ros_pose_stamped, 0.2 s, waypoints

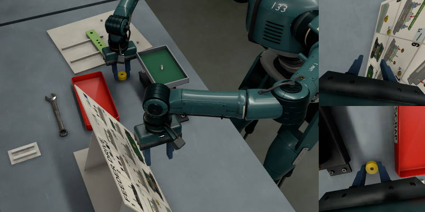R 484 -279 20, -1 1 -100, 100 -8 -1, 33. L 584 222 151, 0 -1 -100, 100 -8 0, 50. Base. Camera 933 973 1128, -31 -65 -69, -90 44 -2
right_pose: {position: {x: 0.4838, y: -0.2787, z: 0.0202}, orientation: {x: -0.735, y: -0.679, z: 0.000, w: 0.004}}
right_gripper: {position: 0.0327}
left_pose: {position: {x: 0.5836, y: 0.2224, z: 0.1509}, orientation: {x: 0.736, y: 0.677, z: -0.005, w: 0.003}}
left_gripper: {position: 0.0503}
base: {forward: 0.0000, left: 0.0000, turn_left: 0.000}

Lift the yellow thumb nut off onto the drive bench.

right_pose: {position: {x: 0.4836, y: -0.2788, z: 0.0173}, orientation: {x: -0.734, y: -0.679, z: 0.001, w: 0.005}}
right_gripper: {position: 0.0466}
left_pose: {position: {x: 0.5842, y: 0.2222, z: 0.1510}, orientation: {x: 0.738, y: 0.675, z: -0.005, w: 0.003}}
base: {forward: -0.0005, left: -0.0001, turn_left: 0.000}
